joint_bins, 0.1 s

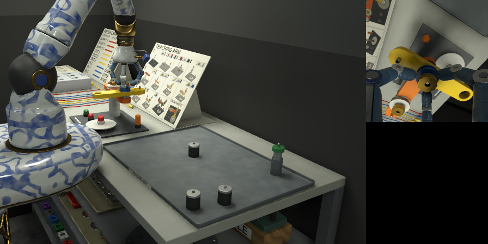R joints -12 33 39 98 -22 57 -124, 417 315 160, -1 3 -100, -100 -4 1, 40, tips 0 -29 132, 25 14 132, -24 14 132. Torso joints 589. Base. Camera -82 -987 499, 47 82 -32, 87 -49 3

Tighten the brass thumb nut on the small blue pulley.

134 131 138 129 120 130 91 73 128 128 128 128 128 128 128 128 128 128 128 128 128
